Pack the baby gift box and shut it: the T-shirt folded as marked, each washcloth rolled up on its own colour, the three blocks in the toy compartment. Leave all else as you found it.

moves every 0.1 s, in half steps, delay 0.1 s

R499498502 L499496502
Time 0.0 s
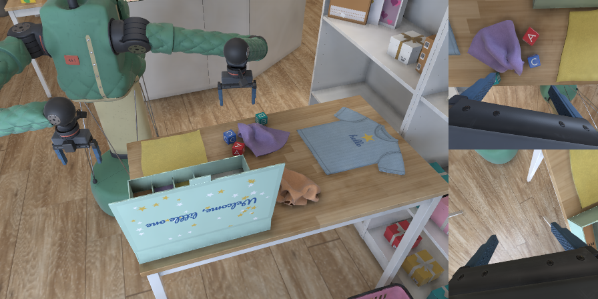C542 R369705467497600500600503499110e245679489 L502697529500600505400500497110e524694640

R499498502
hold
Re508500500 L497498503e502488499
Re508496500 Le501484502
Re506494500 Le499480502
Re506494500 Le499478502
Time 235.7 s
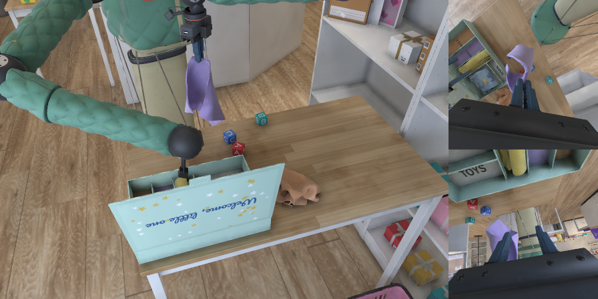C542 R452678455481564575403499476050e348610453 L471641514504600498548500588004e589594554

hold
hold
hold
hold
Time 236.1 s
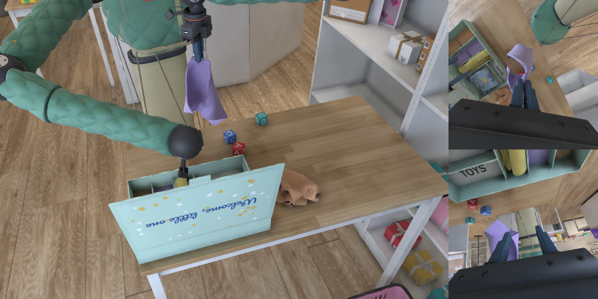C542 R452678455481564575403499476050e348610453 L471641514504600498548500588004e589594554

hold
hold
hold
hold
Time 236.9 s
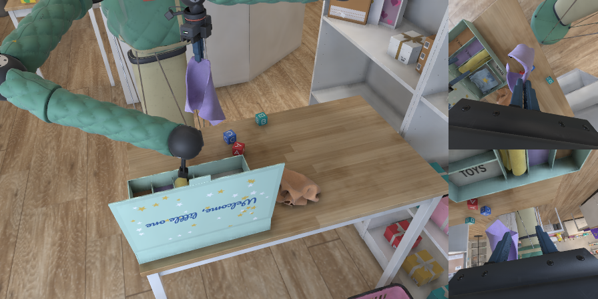C542 R452678455481564575403499476050e348610453 L471641514504600498548500588004e589594554

hold
hold
hold
hold
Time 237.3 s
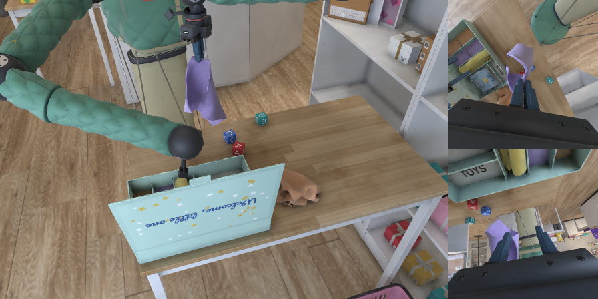C542 R452678455481564575403499476050e348610453 L471641514504600498548500588004e589594554

hold
hold
hold
hold
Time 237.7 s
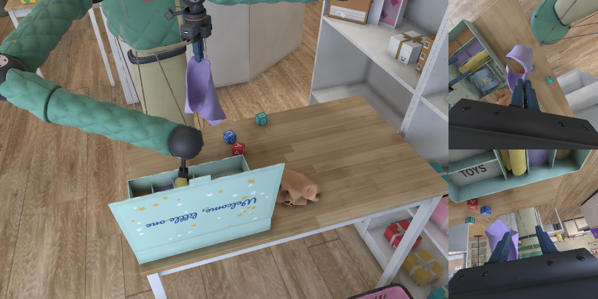C542 R452678455481564575403499476050e348610453 L471641514504600498548500588004e589594554

hold
hold
hold
hold
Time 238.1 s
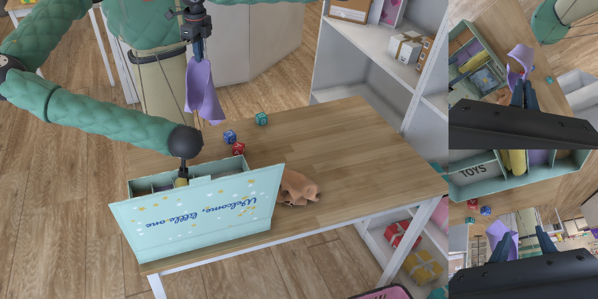C542 R452678455481564575403499476050e348610453 L471641514504600498548500588004e589594554

hold
hold
hold
hold
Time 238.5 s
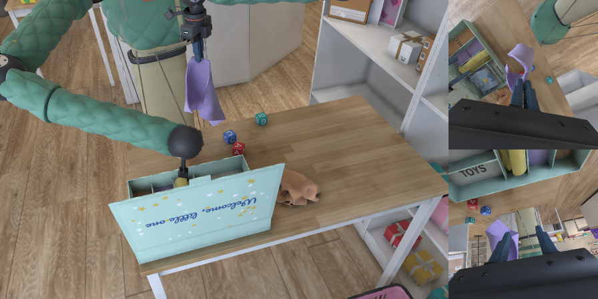C542 R452678455481564575403499476050e348610453 L471641514504600498548500588004e589594554

hold
hold
hold
hold
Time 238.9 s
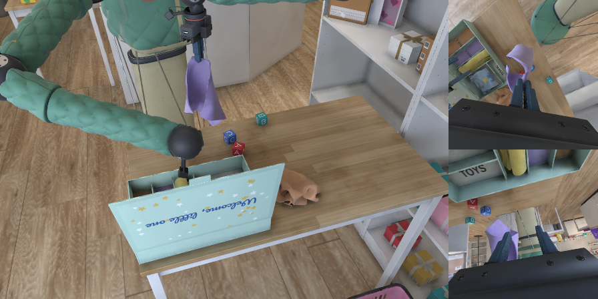C542 R452678455481564575403499476050e348610453 L471641514504600498548500588004e589594554

hold
hold
hold
hold
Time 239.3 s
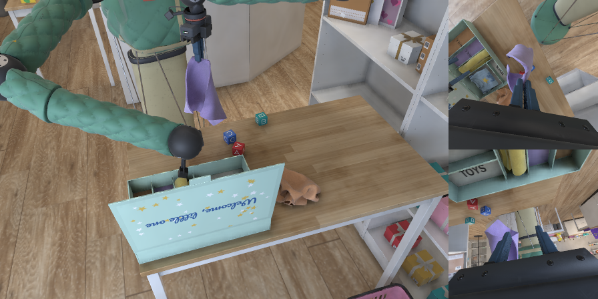C542 R452678455481564575403499476050e348610453 L471641514504600498548500588004e589594554

hold
hold
hold
hold
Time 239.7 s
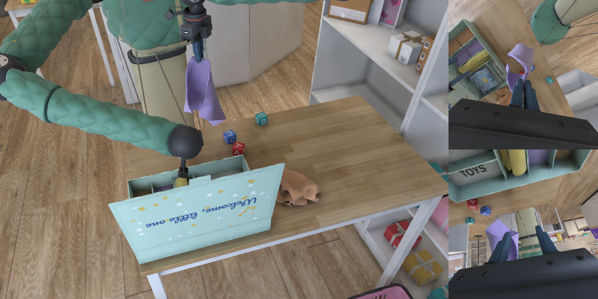C542 R452678455481564575403499476050e348610453 L471641514504600498548500588004e589594554

hold
R507496533504500501500
R515496562509500502500
R516496572511500503500
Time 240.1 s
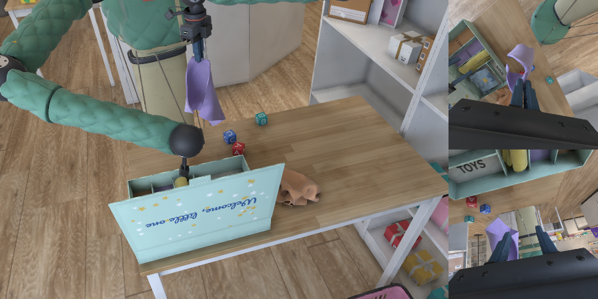C542 R453678460481562576403500476050e348611454 L471641514504600498548500588004e589594554

R515496568511500503494
R511496570511500503500
R508498566511500503500
R501498564511500503500
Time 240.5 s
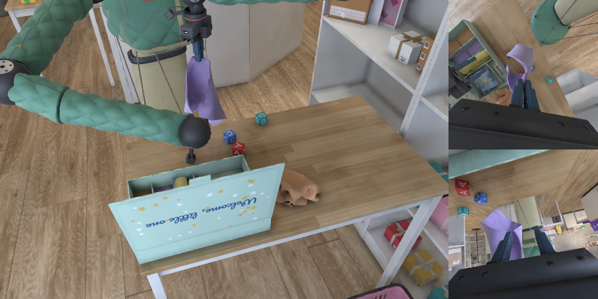C542 R456678474480555581403499476044e350614454 L471641514504600498548500588004e589594554

R497498563511502503500
R493498558507502502500
R491500557502500501500
R490506555
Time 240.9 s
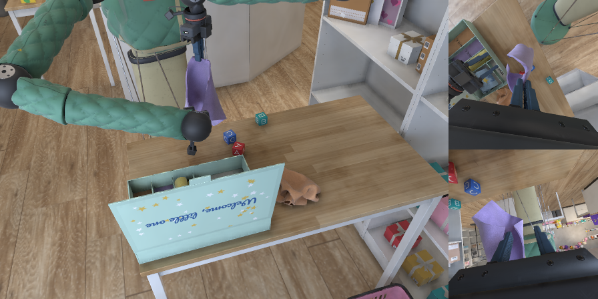C542 R455678487479550584403499477044e349618454 L471641514504600498548500588004e589594554

R490510555
R490512553
R488514553
R489516549
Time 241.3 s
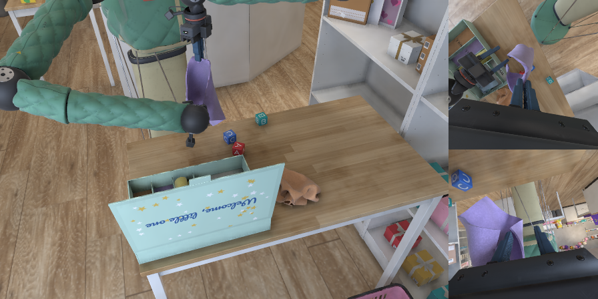C542 R453681498479550584403499476044e347620455 L471641514504600498548500588004e589594554

R490516544e504514501
R495510528e508510500
R499502511e508506500
hold
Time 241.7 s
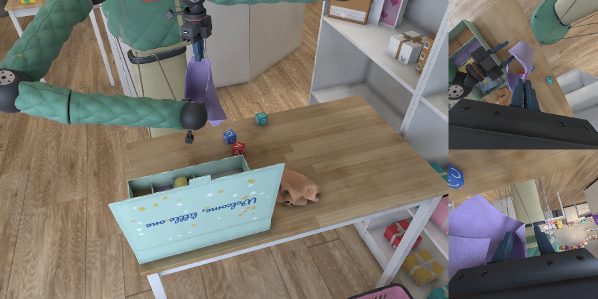C542 R451684506479550584403499476044e345622456 L471641514504600498548500588004e589595554

L499498504
hold
hold
hold
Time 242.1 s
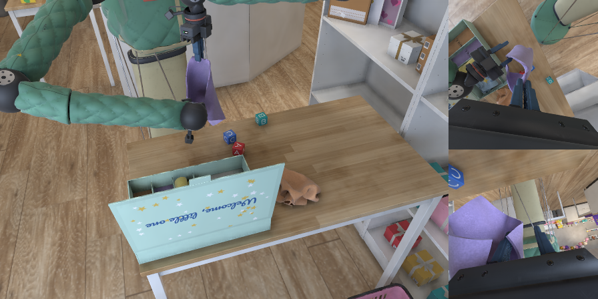C542 R451684505479550584403499476044e345622456 L471641514504600498548500588004e589594554

R503496503
hold
hold
hold
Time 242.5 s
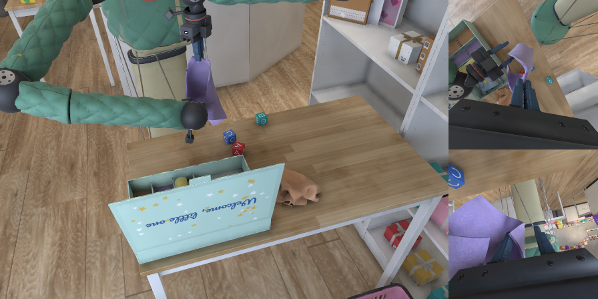C542 R452684505479550584403499476044e346622456 L471641514504600498548500588004e589594554

R499498502
hold
hold
hold
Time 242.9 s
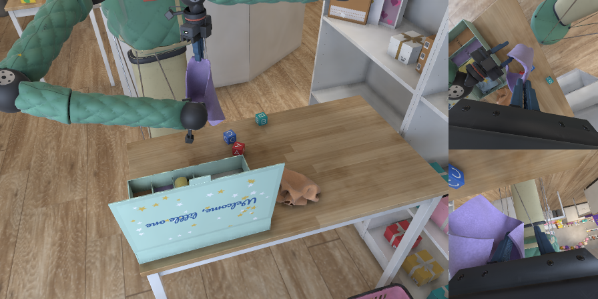C542 R452684505479550584403499476044e345622456 L471641514504600498548500588004e589594554

hold
hold
hold
hold
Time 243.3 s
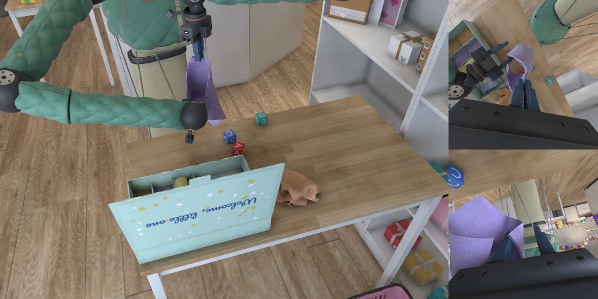C542 R452684505479550584403499476044e345622456 L471641514504600498548500588004e589594554

hold
hold
hold
hold
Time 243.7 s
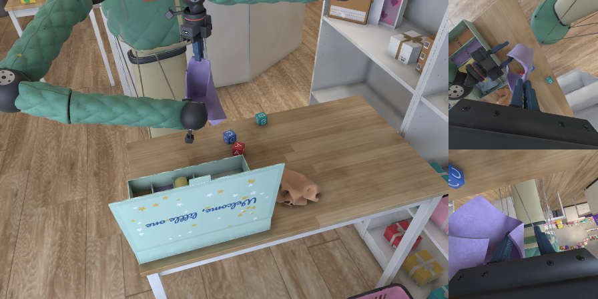C542 R452684505479550584403499476044e345622456 L471641514504600498548500588004e589594554

hold
hold
hold
hold
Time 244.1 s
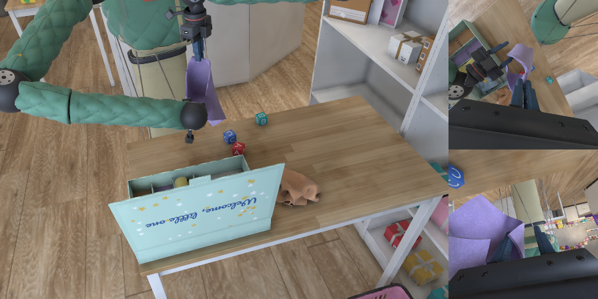C542 R452684505479550584403499476044e345622456 L471641514504600498548500588004e589594554

hold
hold
hold
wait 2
R501496504500500500488
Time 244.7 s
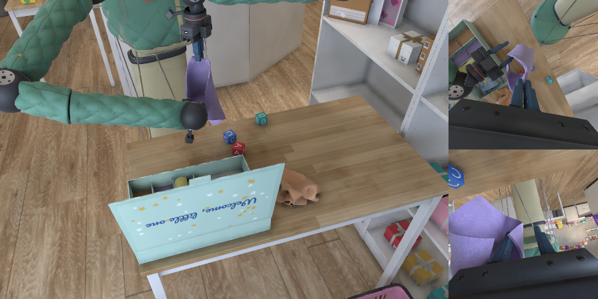C542 R452684505479550584403499476044e345622456 L471641514504600498548500588004e589594554

R503496503500500500476
hold
R502496501500500500490
R502494501
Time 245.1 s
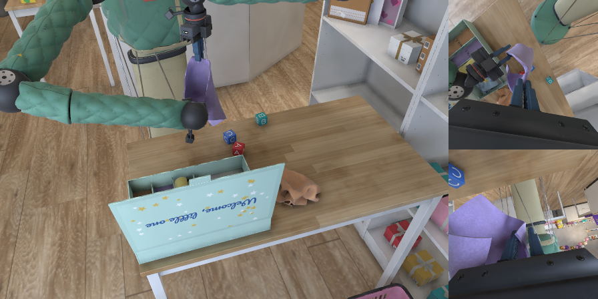C542 R452684506479550584403499476011e346622456 L471641514504600498548500588004e589594554

R503494503500500500495
R503494503500500500495
hold
R501494504
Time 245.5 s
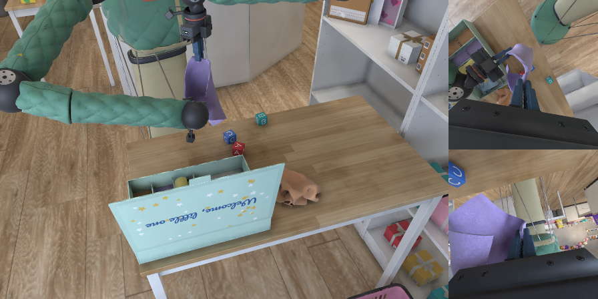C542 R453683505479549584403499476004e346622456 L471641514504600498548500588004e589594554

R503494503
hold
hold
hold
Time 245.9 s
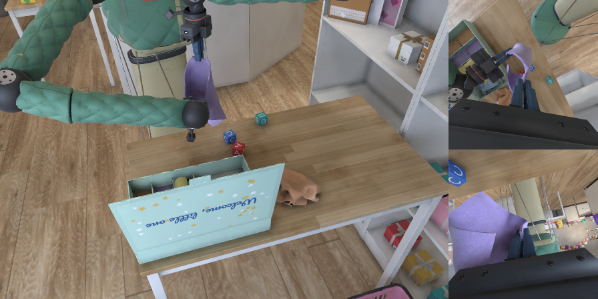C542 R453683506479549584403499476004e347622456 L471641514504600498548500588004e589594554

hold
hold
R506494492491500498500 L500502506501484502500
R512490482484500496500 L498506509501468502500
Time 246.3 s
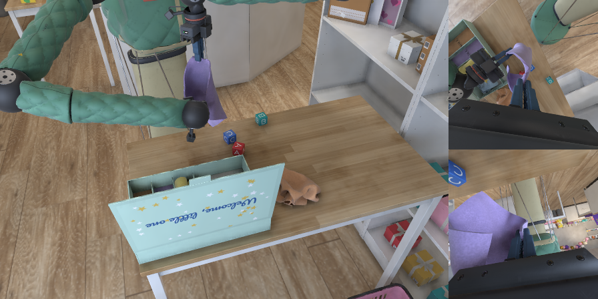C542 R453683505479550584403499476004e347622456 L471641514504600498547500588004e589594554

R514486477482500495500 L497508511499464502500
R516486477482500495500 L495508512499464504500
R514486477482500495500 L496506509499462504500
R512488478482500495500 L496506509499460504500e505508509
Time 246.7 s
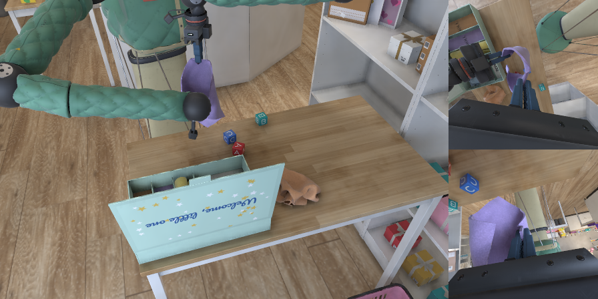C542 R456680500481561577403499477004e348617454 L470644516502600499522501598004e589596556

R512488478480500495500 L496508509499462504500
R513488480480500495500 L497510511501462504500
R514488482482500495500 L496510514501462504500
R514486482482500495500 L495510512499462504500
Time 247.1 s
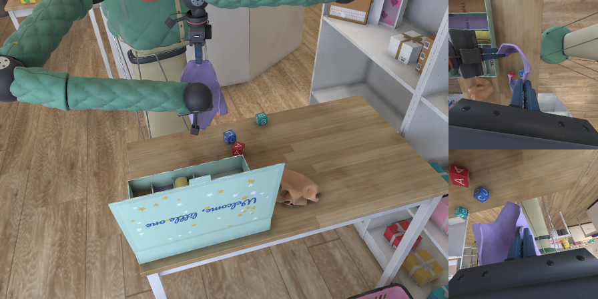C542 R459678495484572567403500477004e349612454 L470646518499600499492501600004e590597557

R510488485482500495500 L496510509499462504500
R511488487482500495500 L497508511501462504500
R511488489482500495500 L495510512501462504500
R510488491482500495500 L493510512499462502500
